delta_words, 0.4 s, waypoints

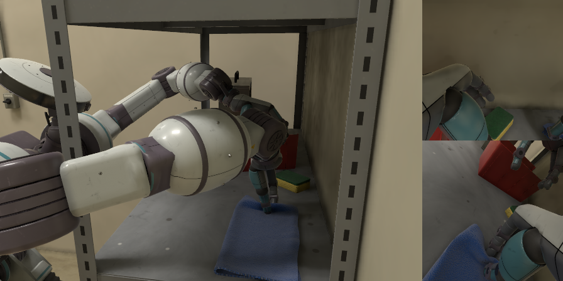R 141 407 800, 15 99 -3, 23 -1 97, 9, tips 20 42 153, 30 72 155, 6 70 155. L 162 293 997, 16 81 -57, -99 13 -8, 84, tips 21 -6 153, 30 -110 155, 6 -111 155. Camera 431, 0 28 96, 100 1 0

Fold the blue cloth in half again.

R right 1 down 4 near 1 tipaway 0 close 9t501503500i500493499m500492499 L right 1 down 1 near 1 tipleft 1 close 1t500500500i500500500m500500500
